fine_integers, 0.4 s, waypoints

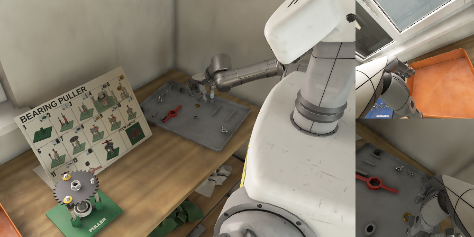R 486 -653 51, 0 1 -100, 92 -40 0, 18, tips 16 27 122, 18 75 124, 7 47 80, -11 44 71. L 595 373 342, 0 0 -100, -99 -11 0, 104, tips 9 10 133, 25 -112 135, 6 -113 135, -11 -113 131. Base. Camera 88 408 854, 33 -70 -63, -91 -42 0
48643,-65310,5104,-26182,-17218,-73,1840,1574,2651,12201,1762,7487,12363,712,4736,7968,-1055,4360,7089,59549,37322,34232,-23397,20964,91,10370,877,992,13309,2489,-11245,13485,648,-11259,13531,-1136,-11328,13128,0,0,0

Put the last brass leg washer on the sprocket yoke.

48352,-66107,4904,-26261,-17196,3,1838,1589,2712,12210,1762,7403,12359,714,4742,7915,-1058,4354,7014,59556,37414,34190,-23399,20964,95,10370,877,992,13309,2492,-11245,13485,647,-11259,13531,-1140,-11328,13128,-7,4,-2
